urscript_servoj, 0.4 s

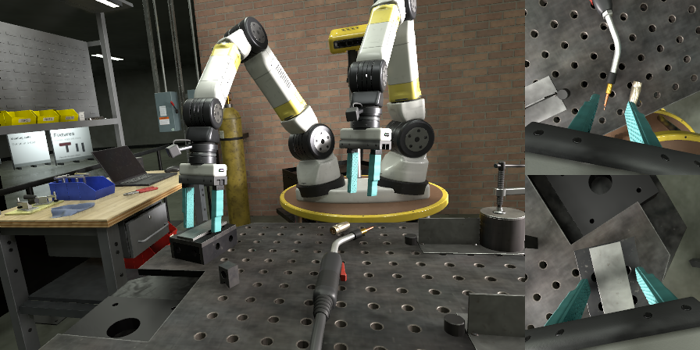R joints 45 21 25 111 153 -38 16, 545 -381 66, 18 -6 -98, -33 -95 0, 76. L joints -74 14 -52 127 7 40 159, 438 -10 115, 11 -8 -99, -62 -79 0, 44. Camera 1253 -50 321, -95 -23 -19, -22 97 -8
servoj([0.7812, 0.3645, 0.4402, 1.9421, 2.6641, -0.6654, 0.2800]) # right
rq_move(80) # right
servoj([-1.2828, 0.2450, -0.9031, 2.2220, 0.1254, 0.6977, 2.7774]) # left
rq_move(152) # left

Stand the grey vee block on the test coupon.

servoj([0.7740, 0.3335, 0.4450, 1.9543, 2.6699, -0.6588, 0.2972]) # right
